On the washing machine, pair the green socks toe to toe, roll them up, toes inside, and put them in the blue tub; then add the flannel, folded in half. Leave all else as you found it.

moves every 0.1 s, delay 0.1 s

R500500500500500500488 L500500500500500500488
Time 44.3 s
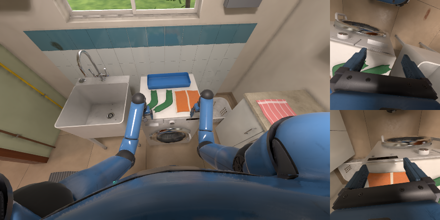C557 R568688365500600500401500483094e558648288 L467680352500600500401500484094e454645277

R487497502502499501500 L493495498504506499500
R466492507505497502500 L481488496511517499500
R453489509506496502500 L473485494515523498500
R450488509507495502500 L472484493516524498500
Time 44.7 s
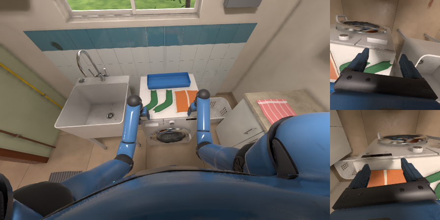C557 R555685367498600506402499480082e555648287 L460676350503599513400503505082e451649269

R450488509507495502500 L471482493516524498500
R451488510507496503500 L470481493515523498500
R451489511507496503500 L468480492514522499500
R451489510507495503500 L464478491514521499500
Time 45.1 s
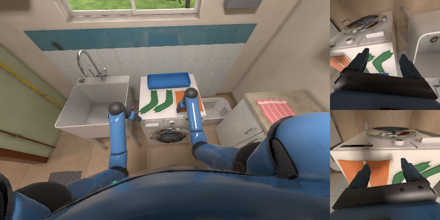C557 R534680372494599516404499473082e550648288 L447668347515593533408500540082e446651258

R451488510507495503500 L461476489514520498500
R450488510507495503500 L460475488513520498500
R450488510506496503500 L471482491509514500500
R451488510506497502500 L487492496504506500500
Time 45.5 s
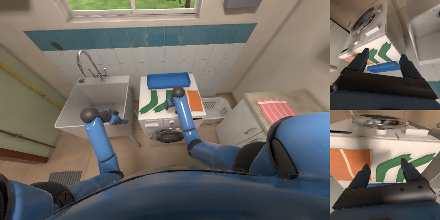C557 R512675376489596525406498466082e544646291 L431658343528585544423493563082e442652256

R452489510505497502500
R452489509504497502500
R452488509504497502500
R452488509504497502500
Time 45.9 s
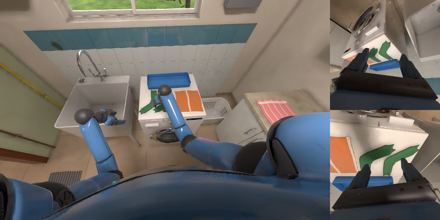C557 R490670380486594531408499462082e534642296 L431658342528585544423492564082e441652256

R451488509504497502500
R451488509504498502500
R451488509504498501500
R452488509504497501500
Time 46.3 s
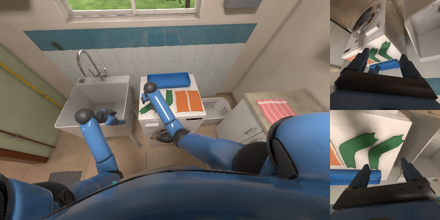C557 R468665385483592536409499458082e523636302 L431658343528585544423493564082e442652256

R452488509504497502500
R452488509504497502500
R451488508504498502500
R451488508504498502500
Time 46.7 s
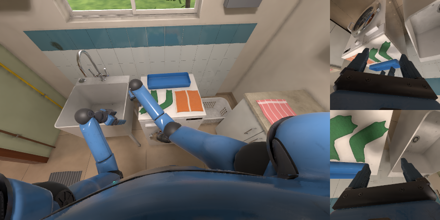C557 R447660389479589541411500455082e511626307 L431658343528585544423493564082e441652256

R465491506503498501500
R485495503
hold
hold
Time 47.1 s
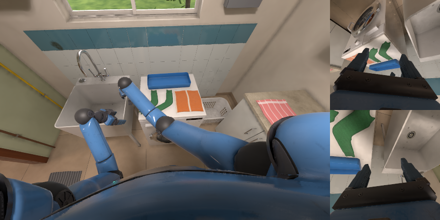C557 R437658390478588542412500453082e506619309 L431658343528585544423493564082e442652256

hold
hold
hold
R500500500
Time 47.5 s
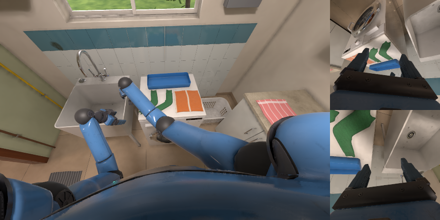C557 R437658391478588542412500453082e505620309 L431658343528585544423493564082e441652256

hold
hold
hold
R501502500 L501502500
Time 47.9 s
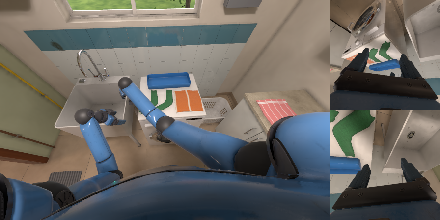C557 R438658391478588542412500453082e506620309 L431658343528585544423493564082e442652256

R500508500e501508500 L500508500e500508500
R500515500e500517500 L500515500e500517501
R500521500e500522500 L500521500e500522500
R500525500e501522500 L500525500e501522498
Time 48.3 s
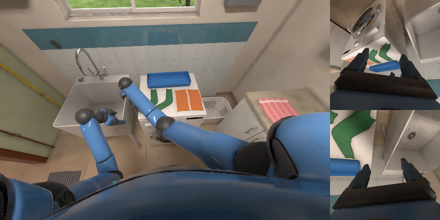C557 R438658391478588543412500453082e506620309 L431658343528585544423493564082e442652256

R500525500e501522499 L500525500e501521497
R500522500e501521500 L500522500e501521498
R500519500e500521500 L500520499e500520500
R500520500e500521500 L500520499e500521500
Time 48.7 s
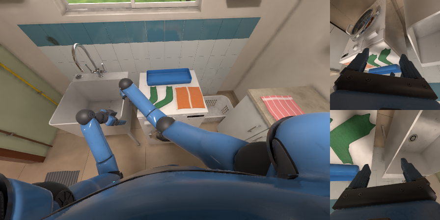C557 R438659391478588542412500453082e506620309 L431659343528585544423493564082e442652255

R500521500e500521500 L500520500e500521500
R500520500e500521500 L500520500e500520500
R500518500e500521500 L500519500e500520501
R500514499e500520500 L500514500e499520503
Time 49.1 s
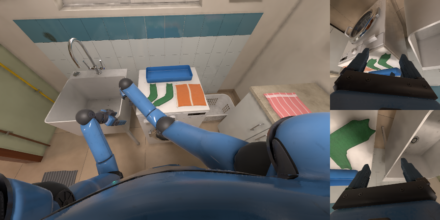C557 R438659391478588543412500453082e506620309 L431659343528585544423493564082e442652255

R500508499e500514500 L501507500e499513503
hold
hold
hold
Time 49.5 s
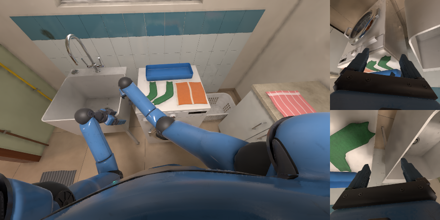C557 R438658391478588543412500453082e506620309 L431657343528585544423492564082e442651256

hold
hold
B502499499
B506495498
R501500501 B512491496
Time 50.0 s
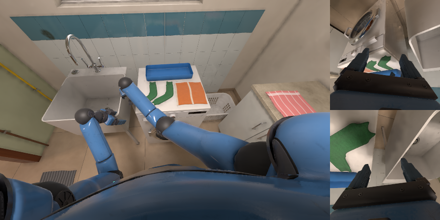C557 R438658391478588543412500453082e506620310 L431657343528585544423493564082e442652257

B518486494
R502501503 B523482492
B527479491
B530477490
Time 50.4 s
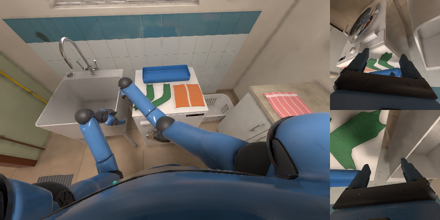C557 R438658391478588543412500453082e507620311 L431658343528585544423493564082e443652258

B532475489
B533474489
B533475489
L500500500 B532476489
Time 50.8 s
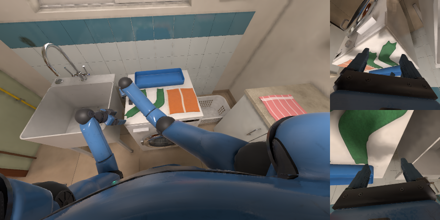C557 R438658391478588543412500453082e507620311 L431658343528585544423493564082e443652258

B529478490
B525480492
B521484493
B516488495
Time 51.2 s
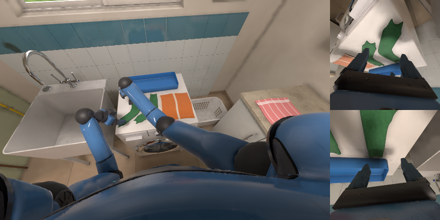C557 R438658390478588542412500453082e506620310 L431658342528585544423493564082e442651256

B510492497
hold
hold
hold
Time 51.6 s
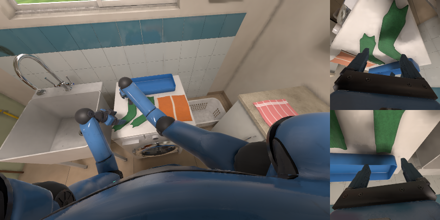C557 R437658390478588542412500453082e505620309 L431658342528585544423493564082e441651255

R499514500 L496514500497498499500
R499529504500501500500 L494530504495497499500
R499535506500502500500 L494535505494496499500
R499531505 L495532504495496499500
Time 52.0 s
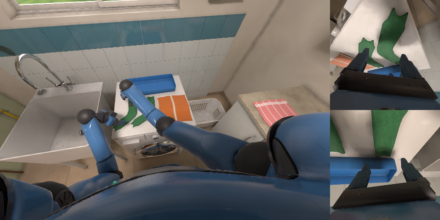C557 R437666392478588543411500454082e505619310 L429666344528587540421497562082e442652255

R499525501 L496525501497498500500
R499518500 L498519499498499500500
R499515499 L499516499
R500513500500501500500 L500513500
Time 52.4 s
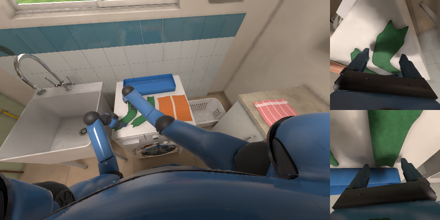C557 R437677393479588543411501455082e505618310 L428677344528589537419500559082e443652254

R501508500 L500508500
hold
hold
R500501500500500500460 L500502500500500500460
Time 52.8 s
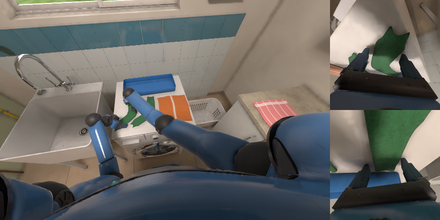C557 R437679393479588543410500456082e504618311 L427679345527589537419500559082e443652253

R500501500500500500460 L500502500500500500460
R500501500500500500460 L500502500499500500460
R500501500500500499460
R500501501500500499460
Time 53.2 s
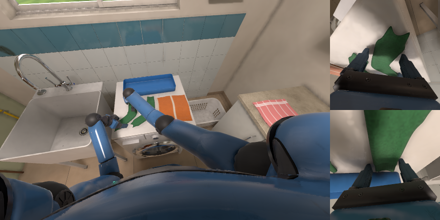C557 R437679393479588543410500456056e504618311 L427679345527589537419500559082e442652254

R500501501500500500490
R501501501500500500490
R501501501499500500490
R501501501499500500490 L501502500500500500460
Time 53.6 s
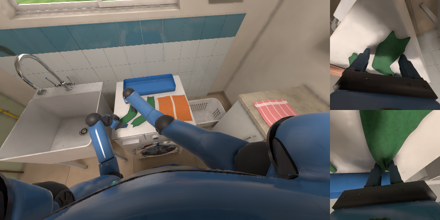C557 R437679393479588543410500456029e505618311 L427679345527589537419500559063e443652254

R500501501500500500490 L502502500500500499460
R499501501500500500493 L501502501500500500490
R500501501500500500493 L501502501500500500490
R500501501500500500493 L501502501500500500490
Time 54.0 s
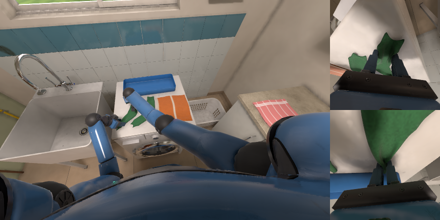C557 R437679393479588543410500456014e504618311 L427679344527589537419500559024e443652253

L500502501500500500491
L500502501500500500492
L500502501500500500495
hold
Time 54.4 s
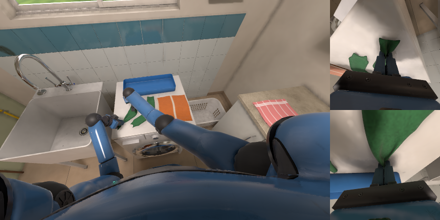C557 R437679393479588543410500456006e504618311 L427679344527589537419500559009e443652253

hold
hold
hold
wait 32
R507483501 L507484503
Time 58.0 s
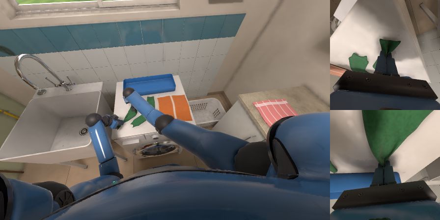C557 R437679393479588543410500456006e504618311 L427679344527589538419500559005e443652253

R516468502 L515469504500501500500
R527470503500501500500 L524470504500502500500
R537481502500502500500 L532481503500504500500
R544490502500503500500 L538489504500505500500
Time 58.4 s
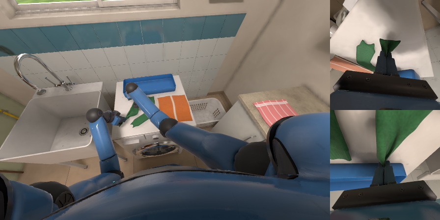C557 R448668393480588543410500457006e512626308 L437668346528589537421500561005e443652256

R546495503500504500500 L540495504500505499500
R547497503500504500500 L540497505500506499500
R546498503500503500500 L540498505500506499500
R539501503500503500500 L534500504500505500500
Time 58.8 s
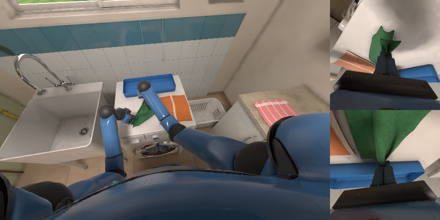C557 R468666394482588544408500462006e523634305 L455667348531589534426500568005e446651258

R530505503500503500500 L526504503500504500500
R514511503 L511510503
R499516503 L498516503
R492519503 L491519503
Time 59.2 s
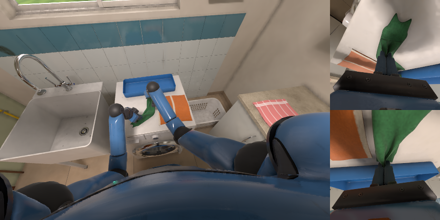C557 R475671396482588544407500464006e527636303 L461671349532589533429500570005e447652257

R492517503 L491519503
R495510501 L495511502
R499503500 L499503500
hold
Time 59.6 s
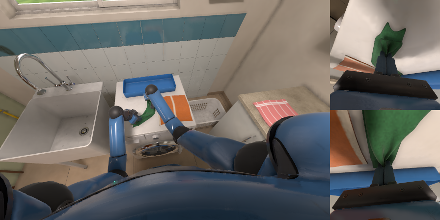C557 R473676396483588545407500464006e526636304 L459676350533589533429500570005e447652256

hold
hold
R499500500500500500540 L500500500500500500540
R500500500500500500540 L500500500500500500540
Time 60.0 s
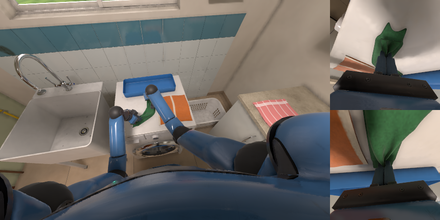C557 R473676396483588545407500464006e526636304 L459676350532589533429500570005e447652256

R500499500500500500540 L500500500500500500540
R500499499500500500540 L500500499500500500540
R500500499500500500529 L500499499500500500540
L500499500500500500540
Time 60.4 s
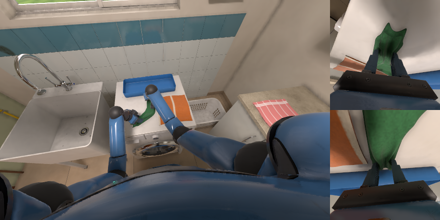C557 R473676396483588545407500464046e526636304 L459676350532589533429500570051e447652256

L500500500500500500531
L500500500
hold
hold
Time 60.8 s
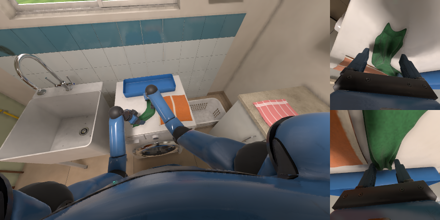C557 R473676396483588544407500464050e526636304 L459676350532589533429500570082e447652256

R500494499501502503500 L500501500
R501478496501509512500 L500504500
R502464493501516520500 L500507500
R504462491500519525500 L500508499
